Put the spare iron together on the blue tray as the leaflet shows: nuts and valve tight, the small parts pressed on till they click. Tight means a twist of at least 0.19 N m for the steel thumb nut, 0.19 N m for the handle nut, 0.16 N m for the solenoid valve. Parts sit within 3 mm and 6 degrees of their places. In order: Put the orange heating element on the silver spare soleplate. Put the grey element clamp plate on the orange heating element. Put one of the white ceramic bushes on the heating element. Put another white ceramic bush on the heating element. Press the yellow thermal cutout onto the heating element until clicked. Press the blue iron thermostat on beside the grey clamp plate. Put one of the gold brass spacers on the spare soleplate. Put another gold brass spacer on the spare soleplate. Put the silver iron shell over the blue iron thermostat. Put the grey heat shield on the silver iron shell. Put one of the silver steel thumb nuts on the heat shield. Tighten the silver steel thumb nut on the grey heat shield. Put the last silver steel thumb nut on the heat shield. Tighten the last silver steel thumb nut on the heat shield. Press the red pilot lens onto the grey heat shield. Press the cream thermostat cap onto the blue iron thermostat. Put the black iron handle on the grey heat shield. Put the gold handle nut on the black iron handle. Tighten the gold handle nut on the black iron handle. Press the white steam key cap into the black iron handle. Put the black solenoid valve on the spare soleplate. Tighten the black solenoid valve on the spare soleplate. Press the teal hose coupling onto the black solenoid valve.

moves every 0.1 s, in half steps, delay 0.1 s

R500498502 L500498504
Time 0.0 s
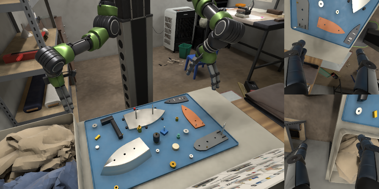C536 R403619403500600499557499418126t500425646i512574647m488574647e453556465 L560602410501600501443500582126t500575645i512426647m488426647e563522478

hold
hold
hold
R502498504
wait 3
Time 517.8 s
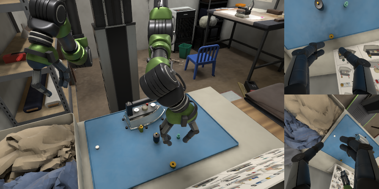C536 R422582366501600501546499589041t500470645i512529647m488529646e421586441 L523619336497600499600503500036t500527646i512474646m488474647e515556423

R502548504e500552496 L502546504e500550498
R502548504e500552496 L502548504e500550498
R502548502e500552496 L502550504e500548496
R502548502e500550496 L502550502e500546496
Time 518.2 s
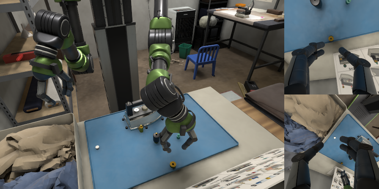C536 R422590366501600501546499589041t500470645i512529647m488529646e421595441 L523626336497600499600503500036t500527646i512474646m488474647e515565423

R502548502e500550496 L500548502e500546496
R502550502e500550496 L500548502e500548496
R500550502e500552498 L500550504e500548496
R500550502e500550498 L502550504e500548496
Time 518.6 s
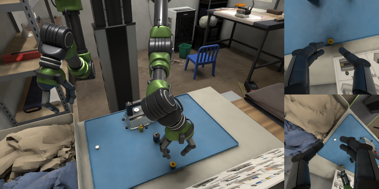C536 R422599366501600501546499589041t500470645i512529647m488529646e421604441 L523635336497600499600503501036t500527646i512474646m488474647e515574423

R500546502e500550496 L502546502e500546498
R502540504e501548490 L502540502e500548498
R502530504e503544484 L502530502e500544498
hold
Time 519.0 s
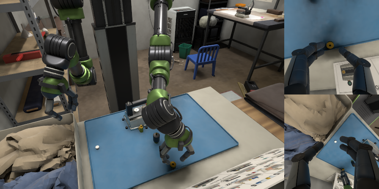C536 R422606366501600501546499589041t500470645i512529647m488529646e421613440 L523643336497600499600503501036t500527646i512474646m488474647e515583423

hold
hold
hold
hold
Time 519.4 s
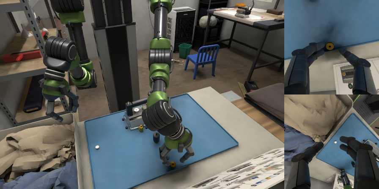C536 R422607366501600501546499589041t500470645i512529647m488529646e421614439 L523644336497600499600503501036t500527646i512474646m488474647e515585423

L500500502
Lt500497500i500503500m500503500
L496502502t500497499i500502500m500502499
L494506501t500490497i500507498m500508498
L494510501500500498500t500498500i500501500m500501500
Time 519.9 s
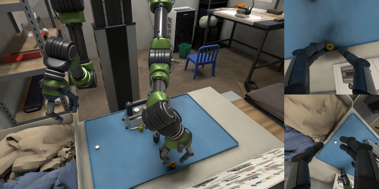C536 R422607366501600501546499589041t500470645i512529647m488529646e421614439 L523644336497600499600503501032t500525645i512476646m488476646e514584423

L498516502t500492498i500506499m500506499
L500518502t500503501i500499501m500499501
L502522502t500497500i500502500m500503500
L502518502t500504502i500498501m500498501
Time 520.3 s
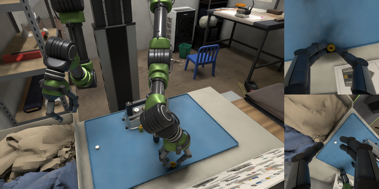C536 R422607366501600501546499589041t500470645i512529647m488529646e421614439 L522647336498600499600502501023t500520644i512480646m488479646e514584422

L502514504
hold
hold
Lt500497500i500503500m500503500
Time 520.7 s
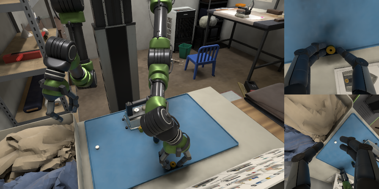C536 R422607366501600501546499589041t500470645i512529647m488529646e421614439 L522649336498600499600502501026t500522645i512479646m488478646e514583422

Lt500495500i500504500m500505500
Li500505500
Lt500495500i500505500m500505500
Lt500494500i500505500m500505500
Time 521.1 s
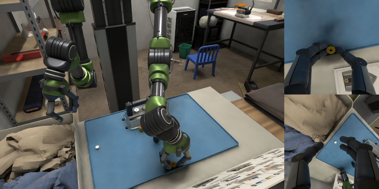C536 R422607366501600501546499589041t500470645i512529647m488529646e421614439 L522649336499600499600501501018t500519646i512484646m488483647e514584422

Lt500497500i500501500m500502500
Lt500495498i500501499m500502499
Lt500491496i500504498m500505498
Lt500488495i500507497m500508497
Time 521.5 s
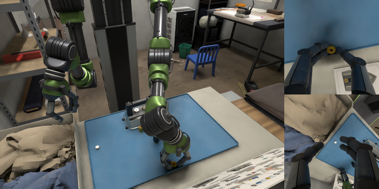C536 R422607366501600501546499589041t500470645i512529647m488529646e421614439 L522649336499600499600501501016t500517645i512485646m488484647e514584422

L500502502t500490496
Li500507498m500509497
hold
hold
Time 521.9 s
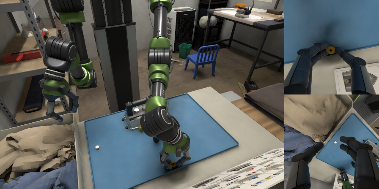C536 R422607366501600501546499589041t500470645i512529647m488529646e421614439 L522649336498600499600502501014t500516645i512486646m488484646e514583422

L500498502
R500490502e500490498 L500492502e500486496
R500478502e500478498 L500480502e500474496
R502464502e500464498 L500464502e500460496
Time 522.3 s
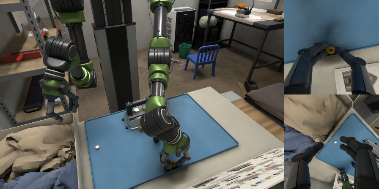C536 R422605366501600501546499589041t500470645i512529647m488529646e421613439 L522648336498600499600502501014t500516645i512486646m488485646e514582422

R502452502e500454496 L502450504e500452496
R502442502e501448492 L502440504e502448498
R500434502e503446486 L502434504e502446498
R500438502e501446490 L502438502e500444496
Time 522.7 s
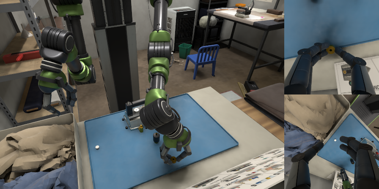C536 R422595366501600501546499589041t500470645i512529647m488529646e421604438 L522637336498600499600502500014t500516645i512486646m488485646e514574423

R502442502e501446494 L502442502e500444496
R502446504e500448498 L502446502e500442496
R502446504e500448498 L500446504e500444496
R502446504e500448498 L500444504e500444496
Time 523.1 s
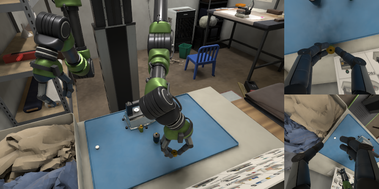C536 R422587366501600501546499589041t500470645i512529647m488529646e421595438 L522629336498600499600502501014t500516645i512486646m488485646e514565423

R502446502e500448496 L500444504e500444496
R502448502e500448498 L502448502e500444496
R500448502e500448498 L502448502e500444496
R500448502e500448498 L502448502e500444496
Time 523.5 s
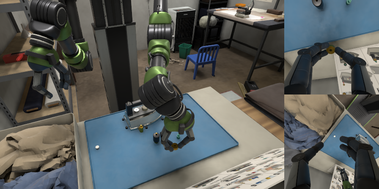C536 R422576366501600501546499589041t500470645i512529647m488529646e421586438 L522619336498600499600502501014t500516645i512486646m488485646e514556423

R500448504e500448498 L502446504e500444496
R502446504e500448498 L502446504e500444496
R502446504e500448498 L502446504e500444496
R502448502e500448498 L500448502e501442494
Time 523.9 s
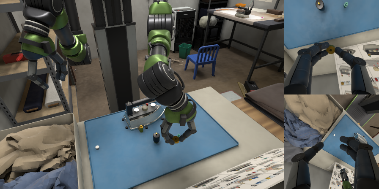C536 R422568366501600501546499589041t500470645i512529647m488529646e421577438 L522611336498600499600502501014t500516645i512486646m488485646e514547423

R502448502e500448498 L500448502e501444494
R502450502e500448498 L500448502e500444496
R502454504e500450504 L502454504e500444496
R502464504e499454510 L502464504e501446494
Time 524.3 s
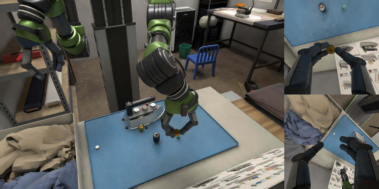C536 R422559366501600501546499589041t500470645i512529647m488529646e421568438 L522601336498600499600502501014t500516645i512486646m488485646e514538423

R502478504e499470508 L502478504e501462494
hold
hold
hold
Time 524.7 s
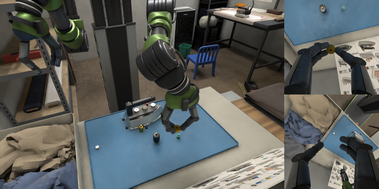C536 R422557366501600501546499589041t500470645i512529647m488529646e421564440 L522600336498600499600502501014t500516645i512486646m488485646e514533422

R490516501500504500500 L490498517500502500500
R478536502500508500500 L479502532500506500500
R461562504500514500500 L461508557500514500500t500492497i500507497m500509496
R449578505498516500500 L447512573502518500500
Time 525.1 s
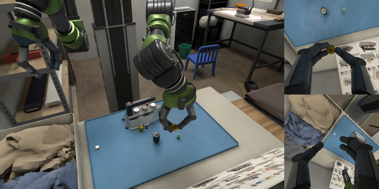C536 R418565365501600501551498586041t500470645i512529647m488529646e420565444 L518601342498600499600502496013t500516645i512486646m488485646e513538427

R443588509498518500500 L437518591502522500500
R441594511498520502500 L437522599502524500500
R441596509498520502500 L434522600502526500500
R443598505498518502500 L433520598502526500500
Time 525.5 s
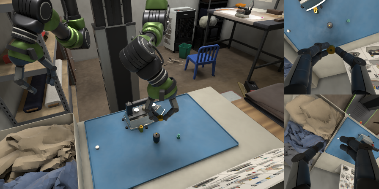C536 R408579366501600501559499581041t500470645i512529647m488529646e418565456 L507604356499600500599501483013t500516645i512486645m488485646e510551444

R445596503498518502500 L433516598502526500500
R452590502500516502500 L433514598502524500500
R462572502500514502500 L433516598502524500500
R472550501498510502500 L433518598504524500500
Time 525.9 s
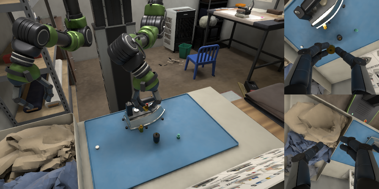C536 R400596366501600501567499574041t500470645i512529647m488529646e419565461 L495607373499600501595501468013t500516645i512486645m488485646e509558459

R484526501 L433522598504526500500
R494510501 L435520598502524500500
R500502502500500500500 L442520589502522500500
L451518574502518500500
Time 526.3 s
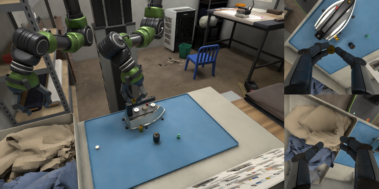C536 R397599366501600500569499573041t500470645i512529647m488529646e419565462 L482611391500600502588501453013t500516645i512486645m488485646e510562471

R502498502 L468516547
L482514524
L493510509
hold
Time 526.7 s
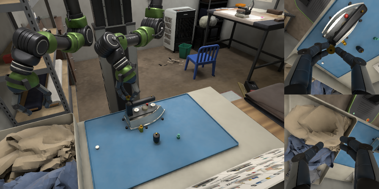C536 R398599366501600500569499573041t500470645i512529647m488529646e419565462 L479614395500600503587502451013t500516645i512486645m488485646e510563475

L500500504500500502500
hold
hold
hold
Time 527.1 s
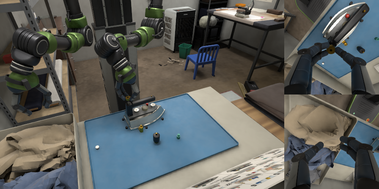C536 R398599366501600500569499573041t500470645i512529647m488529646e419565462 L478614396499600503587502450013t500516645i512486645m488485646e510563475

hold
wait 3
L502506500500500498500
L502510498502500498500
L502510498
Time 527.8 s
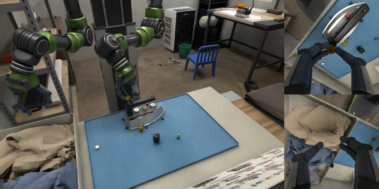C536 R398599366501600500569499573041t500470645i512529647m488529646e419565462 L479615395500600504587502451013t500516645i512486645m488485646e510563475

hold
hold
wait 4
L500500504500500502500
L500500504502500504500
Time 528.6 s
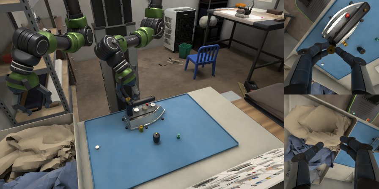C536 R398599366501600500569499573041t500470645i512529647m488529646e419565462 L479616395499600504587503451013t500516645i512486645m488485646e510563474

hold
L502500504
L502504502
L502506502
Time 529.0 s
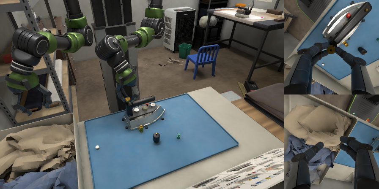C536 R398599366501600500569499573041t500470645i512529647m488529646e419565462 L478616395498600505587504451013t500516645i512486645m488485646e510563474

hold
L502502502
hold
hold
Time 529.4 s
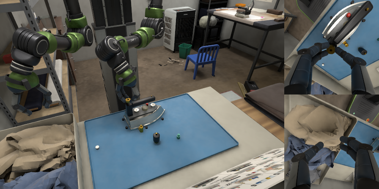C536 R398599366501600500569499573041t500470645i512529647m488529646e419565462 L479617395498600505587504451013t500516645i512486645m488485646e510563474

hold
hold
hold
hold
L502500504
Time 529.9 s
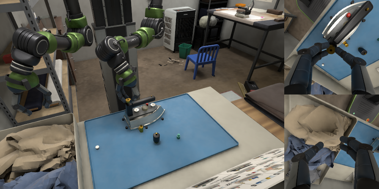C536 R398599366501600500569499573041t500470645i512529647m488529646e419565462 L479617395498600505587504451013t500516645i512486645m488485646e510563474

hold
hold
L502504504
L502510504
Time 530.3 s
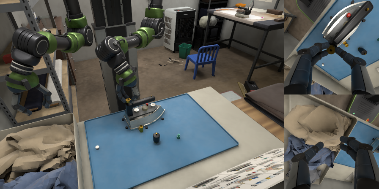C536 R397599366501600500569499573041t500470645i512529647m488529646e419565462 L479617395498600505587504451013t500516645i512486645m488485646e510563474

hold
hold
hold
L502500504
hold
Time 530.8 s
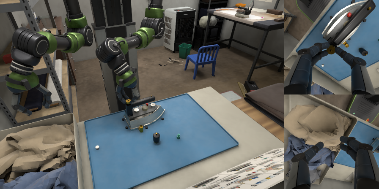C536 R397599366501600500569499573041t500470645i512529647m488529646e419565462 L479618395498600505587504451013t500516645i512487645m488485646e510563474

Lt500494499i500505499m500507498
Lt500498499i500502499m500502499
Lt500501500i500499500m500499500
Lt500502500i500498500m500498500
Lt500503500i500496500m500497500
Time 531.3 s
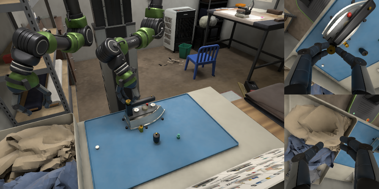C536 R397599366501600500569499573041t500470645i512529647m488529646e419565462 L479618395498600505587504451017t500518645i512485646m488483646e510563474

Lt500504500i500495500m500496500
Lt500507500i500491501m500492500
Lt500506500i500492501
Lt500505500
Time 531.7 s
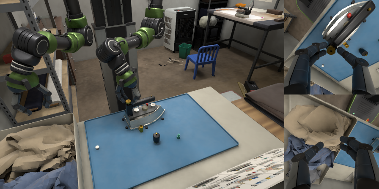C536 R398599366501600500569499573041t500470645i512529647m488529646e419565462 L479619395498600505587504451030t500524645i512478646m488476646e510563474

Li500496500
L500498504i500498500
L491500505494500499500
L485500509488502499500
L485500509488502499500
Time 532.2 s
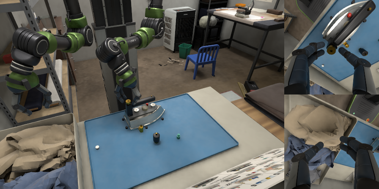C536 R398599366501600500569499573041t500470645i512529647m488529646e419565462 L477619396499600502587502450035t500527645i512475646m488474646e510563475

hold
hold
hold
hold
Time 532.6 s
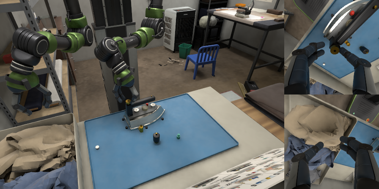C536 R398599366501600500569499573041t500470645i512529647m488529646e419565462 L476619396499600499586501450036t500528645i512475646m488474646e510563477

hold
L498498502
L494498499
L490500497500500498500
L488500497t500498500
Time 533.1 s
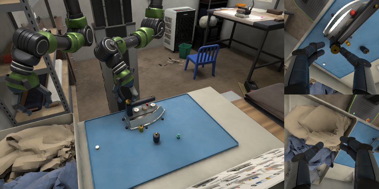C536 R398599366501600500569499573041t500470645i512529647m488529646e419565462 L476619396499600499587500450037t500529645i512475646m488474646e510563476

L486500497
L486500497t500496500
L486498499
L486498501t500495500
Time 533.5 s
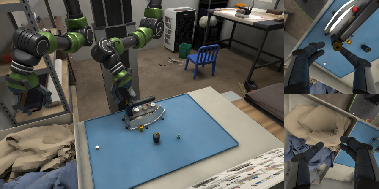C536 R398599366501600500569499573041t500470645i512529647m488529646e419565462 L473619394500600500586500450038t500530646i512475646m488474646e508563474

L486498503
L486500505t500494499
L486500505t500494499
L487500509
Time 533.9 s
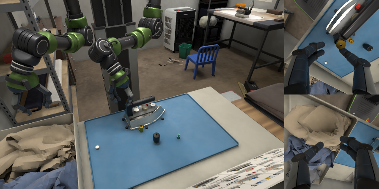C536 R398599366501600500569499573041t500470645i512529647m488529646e419565462 L470619394500600499586500450036t500527646i512475646m488474646e507562473

L489500511500498500500t500495498
L493500513
L493498513t500498499
L495498514
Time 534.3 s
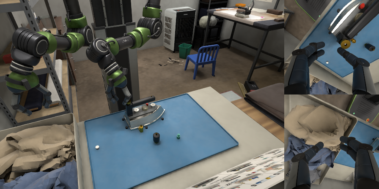C536 R397599366501600500569499573041t500470645i512529647m488529646e419565462 L468619395500600499587500450031t500523644i512475646m488474646e506562473

L495500516t500502500
L497500516t500502501
L498502518t500503501
L500500518t500504501
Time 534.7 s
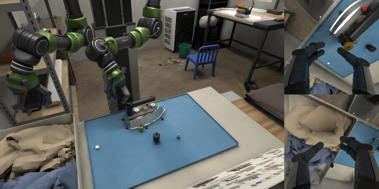C536 R397599366501600500569499573041t500470645i512529647m488529646e419565462 L467619398500600499587500450032t500524645i512475646m488474646e506562474

L502500518t500504501
L504500516t500504501
L506500517t500504501
L508500517t500505501
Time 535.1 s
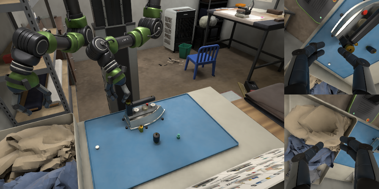C536 R397599366501600500569499573041t500470645i512529647m488529646e419565462 L467618400500600499587500450033t500525645i512475646m488474646e507563476

L510500517
L513502515t500505501
L515502511t500505501
L515500507t500506501
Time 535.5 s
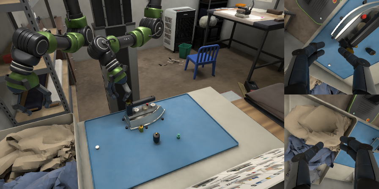C536 R397599366501600500569499573041t500470645i512529647m488529646e419565462 L469619403500600499587500450034t500526645i512475646m488474646e509563478

L516500505
R502498502 L516500503
L518500502
L518500498t500506501
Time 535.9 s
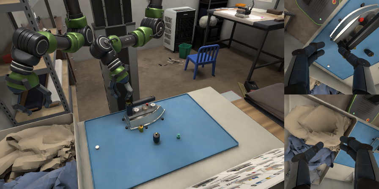C536 R397599366501600500569499573041t500470645i512529647m488529646e419565462 L471619403500600500587500450034t500526645i512475646m488474646e510564479

L518500496t500507501
L517500494
L517498492
L515498491
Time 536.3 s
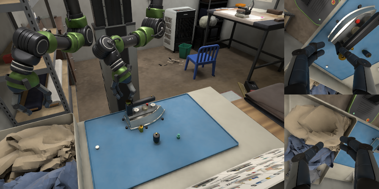C536 R398599366501600500569499573041t500470645i512529647m488529646e419565462 L474619403500600500587500451039t500531646i512475646m488474646e512564480

L511498489
L509498489t500500501
L507498489t500498500
L507500491t500497499
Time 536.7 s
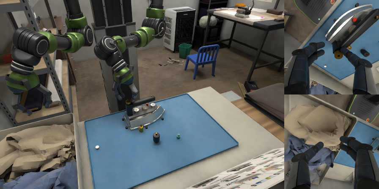C536 R398599366501600500569499573041t500470645i512529647m488529646e419565462 L476619400500600500587500450040t500531647i512475646m488474646e512564479

L505500490t500496499
L501500490t500496499
L499498488
L497498488t500496499
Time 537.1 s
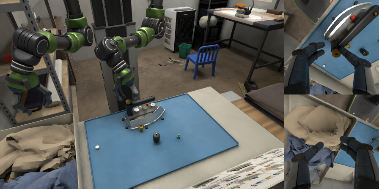C536 R398599366501600500569499573041t500470645i512529647m488529646e419565462 L476619398500600500587500451038t500529646i512475646m488474646e511564478

L495498486
L493500487
L489498491t500496499
L487498493
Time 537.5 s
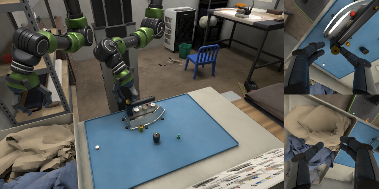C536 R398599366501600500569499573041t500470645i512529647m488529646e419565462 L475619396500600500587500451037t500529645i512475646m488474646e510563476

L486498495t500495499
L486498495
L484498499
L484498503t500494499
